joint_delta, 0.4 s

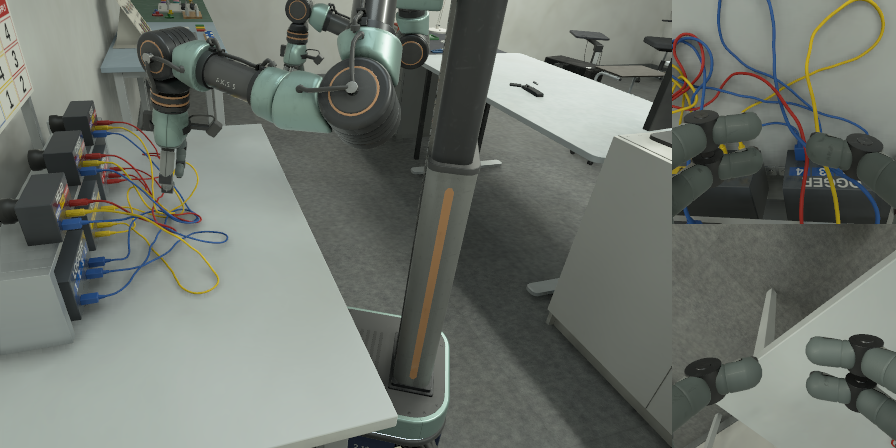R joints -14 12 124 12 -105 -75, 350 -271 168, 8 1 -100, 14 99 2, 24, tips 0 -21 129, 12 20 130, -12 20 131. L joints -12 40 117 39 -89 -53, 396 359 181, 17 -5 -98, -34 94 -10, 24, tips 0 21 130, 12 -20 131, -12 -20 131. Torso joints 887. Base. Camera -32 1042 580, 15 -83 -53, -98 -20 5

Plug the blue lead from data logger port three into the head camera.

R500499500499500500499t500500500i500500500m500501500 L488273566286357382499t500500500i500499500m500500500 B500500500
